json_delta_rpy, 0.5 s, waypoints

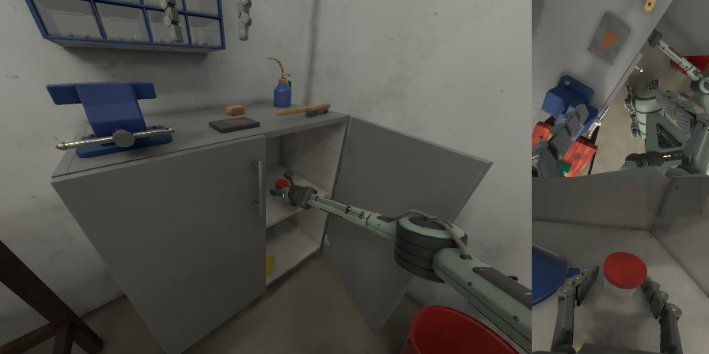R 870 67 20, 80 41 -44, 46 -89 -1, 79. L 556 190 542, 0 0 -100, 0 -100 0, 116. Camera 157 16 496, 85 15 -50, 17 -99 0

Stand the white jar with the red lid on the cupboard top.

{"right": {"position": {"x": -0.1, "y": 0.0, "z": 0.0}, "grip": 0.42}, "left": {"position": {"x": 0.0, "y": 0.1, "z": -0.3}}}
